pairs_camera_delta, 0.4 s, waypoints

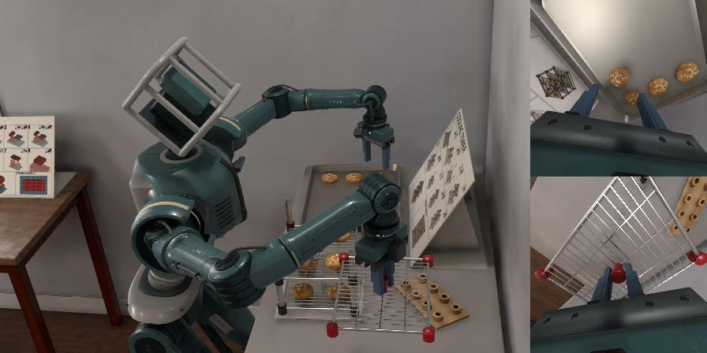R 233 212 1355, 11 87 48, 67 -42 61, 23. L 338 -46 2086, 11 87 49, -58 -34 74, 68. Base. Camera 1127, -11 -87 -49

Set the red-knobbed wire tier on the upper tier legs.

R: position x=-54 y=-76 z=+131 rotation rx=+0.1 ry=-1.1 rz=-0.5 grip=-23 | L: position x=+0 y=+0 z=+0 rotation rx=-0.1 ry=-0.1 rz=+0.0 | base forward=+0 left=+0 turn_left=+0.0
